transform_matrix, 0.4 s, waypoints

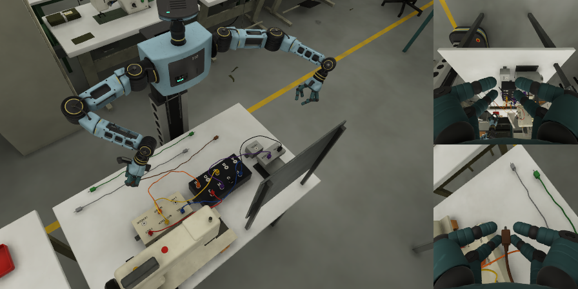R 333 -472 187, -2 -55 -83, -86 43 -27, 20, tips 19 -19 109, 19 18 108, -19 14 130, -19 -13 129. L 480 486 254, 0 -50 -87, 100 -1 1, 24, tips 19 20 109, 19 -20 109, -19 -21 131, -19 21 131. Base. Camera 954 -541 1306, -41 38 -83, 61 79 6
right matrix: -0.512 -0.859 -0.016 0.333 -0.711 0.434 -0.553 -0.472 0.482 -0.271 -0.833 0.187; gripper: 0.020; thumb: 0.019 -0.019 0.109; index: 0.019 0.018 0.108; middle: -0.019 0.014 0.130; ring: -0.019 -0.013 0.129
left matrix: 0.012 1.000 0.002 0.480 0.866 -0.010 -0.500 0.486 -0.500 0.008 -0.866 0.254; gripper: 0.024; thumb: 0.019 0.020 0.109; index: 0.019 -0.020 0.109; middle: -0.019 -0.021 0.131; ring: -0.019 0.021 0.131
base: 0.000 0.000 0.000

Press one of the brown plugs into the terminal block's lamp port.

right matrix: -0.682 -0.730 0.044 0.365 -0.683 0.616 -0.392 -0.446 0.259 -0.298 -0.919 0.213; gripper: 0.021; index: 0.019 0.018 0.109; middle: -0.019 -0.002 0.123; ring: -0.019 0.002 0.122
left matrix: 0.012 1.000 0.001 0.480 0.866 -0.010 -0.499 0.487 -0.499 0.007 -0.866 0.254; gripper: 0.023; middle: -0.019 -0.021 0.130; ring: -0.019 0.022 0.130
